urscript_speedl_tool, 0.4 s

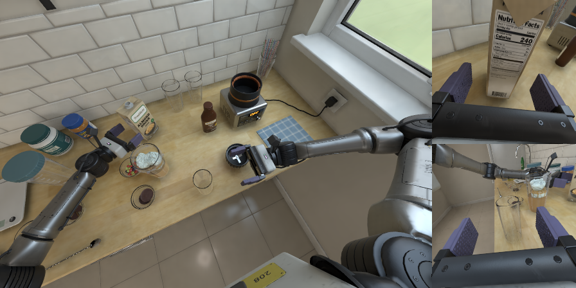R 76 453 148, -95 -6 -31, -31 0 95, 94. L -367 522 321, 44 14 89, 89 0 -45, 94. Camera 618, 0 89 46, 100 0 0

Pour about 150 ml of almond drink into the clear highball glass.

speedl(in_tool([0.000, 0.000, 0.000, 0.00, 0.00, 0.00]), a=5) # right
rq_move(0) # right
speedl(in_tool([-0.004, -0.001, 0.105, 0.00, 0.00, 0.00]), a=5) # left
rq_move(0) # left
